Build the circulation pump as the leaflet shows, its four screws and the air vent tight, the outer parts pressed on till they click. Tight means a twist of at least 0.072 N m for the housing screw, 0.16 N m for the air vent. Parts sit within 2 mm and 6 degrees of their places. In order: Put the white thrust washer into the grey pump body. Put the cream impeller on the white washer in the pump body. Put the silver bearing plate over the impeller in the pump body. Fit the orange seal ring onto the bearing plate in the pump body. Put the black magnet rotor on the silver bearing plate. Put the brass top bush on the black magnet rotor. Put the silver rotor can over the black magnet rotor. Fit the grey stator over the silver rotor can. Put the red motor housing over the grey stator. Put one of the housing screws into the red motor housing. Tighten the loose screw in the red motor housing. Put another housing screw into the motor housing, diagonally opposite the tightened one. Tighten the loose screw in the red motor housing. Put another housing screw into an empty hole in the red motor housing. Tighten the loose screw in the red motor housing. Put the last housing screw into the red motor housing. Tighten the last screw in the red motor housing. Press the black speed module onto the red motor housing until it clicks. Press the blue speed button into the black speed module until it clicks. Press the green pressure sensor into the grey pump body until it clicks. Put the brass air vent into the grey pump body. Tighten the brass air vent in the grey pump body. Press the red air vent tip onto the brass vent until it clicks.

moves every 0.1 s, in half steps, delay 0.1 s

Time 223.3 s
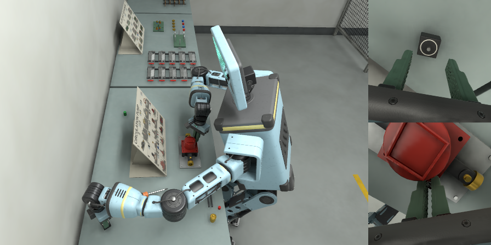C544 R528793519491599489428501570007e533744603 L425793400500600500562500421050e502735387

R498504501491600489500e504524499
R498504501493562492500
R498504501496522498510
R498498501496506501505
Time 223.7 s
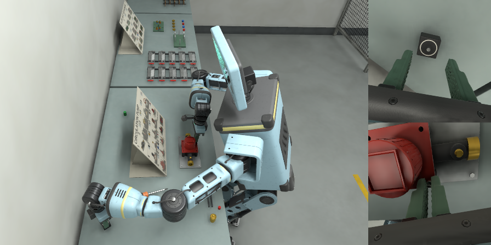C544 R528793519491599490486509599007e533748602 L426793400500600500562500421050e502736387

R500494500495494504500
R501492502501454510500
R503496503508414512500
R501498502512398514500e497468505
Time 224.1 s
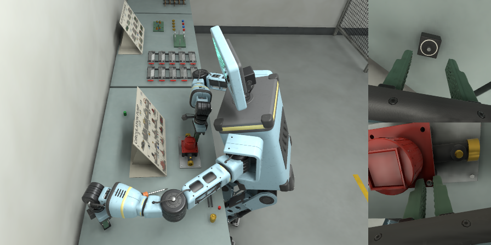C544 R528792520489599487474510596012e534748604 L425793400500600500562500421050e502736387

R500500500512394514500
R500500500512394514500
R500500500512394514500
R500498500512392514500e496470501
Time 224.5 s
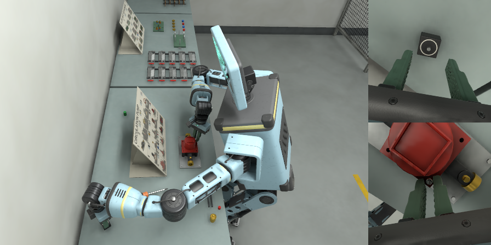C544 R528792520489599487413496549012e533741604 L425793400500600500562500421050e502735387

R500500500512392514500
R500500500512394514500
R500500500512394514500
R500500500512394514500e497470500
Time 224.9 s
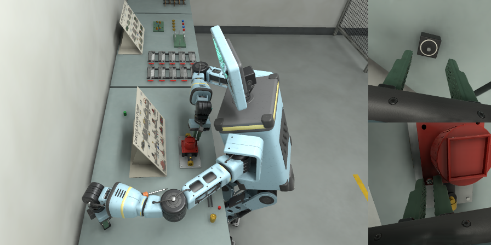C544 R528792520489598487403486479012e532736605 L425793400500600500562500421050e502735387

R500500500513394512500
R500500500512394514500
R500500500512394514500
R500500500513394515500e497474497
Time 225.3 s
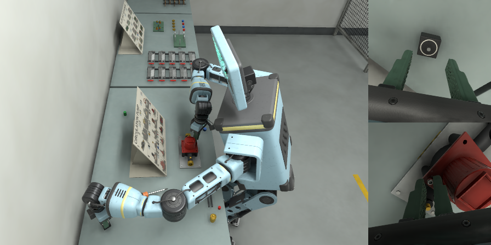C544 R528792520489598487460483410012e532730604 L425793400500600500562500421050e502735387

R500500500513392515500
R500498500512392514500
R500500500513394512500
R500500500513394515500e498474494
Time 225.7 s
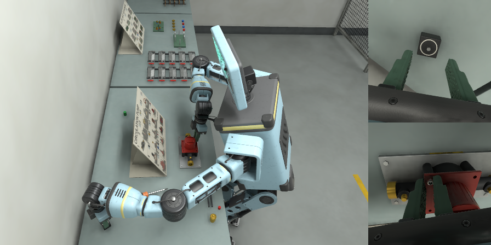C544 R528792520488598487530491405012e532725604 L425792400500600500562500421050e502735387

R499500498512394514500
R497500497512394514500
R497500497512400514500
R499500498508438509500
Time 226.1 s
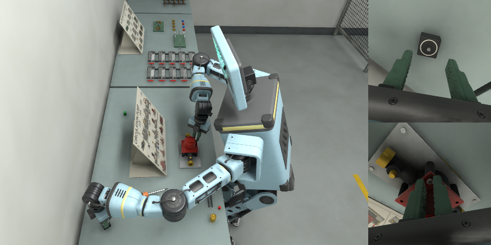C544 R528792519489598486594506466012e531721603 L425793400500600500562500421050e502735387

hold
R500500500500498500500
hold
hold
R500506500503500497500
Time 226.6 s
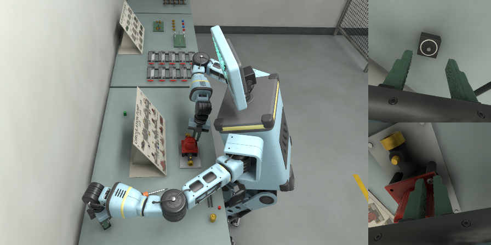C544 R528792519488598487599511493012e531720602 L425793400500600500562500421050e502735387

R500510500506500495488
R500508500505500496500
hold
hold
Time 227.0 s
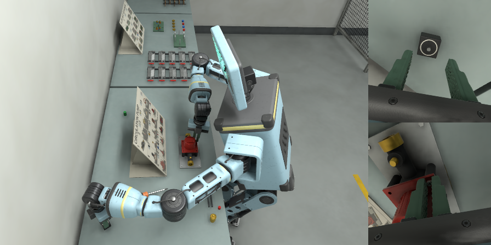C544 R528793519491599489599508493008e530720601 L425793400500600500562500421050e502735387

R500502500500508500500
R500502500496546495500e499502496
R498502501492586491500
R498502501491604489500
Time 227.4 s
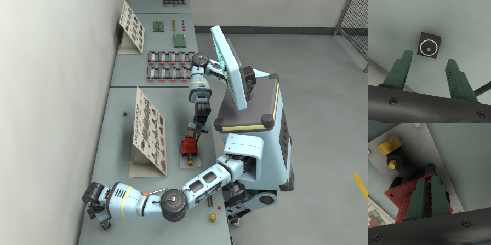C544 R528793519491599490597507479007e530720600 L425793400500600500562500421050e502736387

R500502500490608488500
R500502500490608488500e501518504
R500502500490608488500
R500504500491610489500
